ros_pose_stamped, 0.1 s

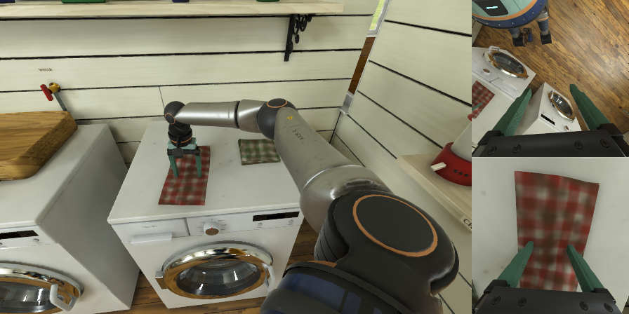R 546 -365 865, 1 0 -100, 77 63 1, 70. L 368 162 1182, 0 0 -100, 0 100 0, 80. Camera 93 -66 1360, 49 -60 -63, -78 -63 0
right_pose: {position: {x: 0.5464, y: -0.3646, z: 0.8648}, orientation: {x: 0.428, y: 0.904, z: 0.004, w: 0.005}}
right_gripper: {position: 0.0696}
left_pose: {position: {x: 0.3678, y: 0.1625, z: 1.1818}, orientation: {x: 0.001, y: -1.000, z: 0.000, w: 0.001}}
left_gripper: {position: 0.0800}

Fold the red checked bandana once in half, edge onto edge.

right_pose: {position: {x: 0.5297, y: -0.3801, z: 0.8628}, orientation: {x: 0.412, y: 0.911, z: 0.000, w: 0.003}}
right_gripper: {position: 0.0695}
left_pose: {position: {x: 0.3681, y: 0.1623, z: 1.1820}, orientation: {x: 0.000, y: -1.000, z: 0.000, w: 0.000}}
